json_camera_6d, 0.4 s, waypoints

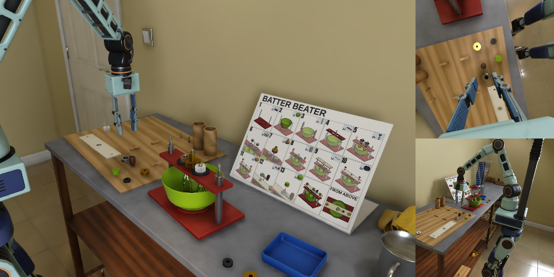R -278 -41 1128, -1 92 39, -77 25 -59, 42. Base. Camera 559, 0 -92 -39
{"arm": {"position": [-0.278, -0.041, 1.128], "rotation": [0.642, 0.307, -0.703, -0.767, 0.247, -0.592], "gripper": 0.042}, "base": [0.000, 0.000, 0.000]}

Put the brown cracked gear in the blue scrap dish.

{"arm": {"position": [-0.182, -0.059, 1.018], "rotation": [0.627, 0.311, -0.715, -0.779, 0.240, -0.579], "gripper": 0.042}, "base": [0.000, 0.000, 0.000]}
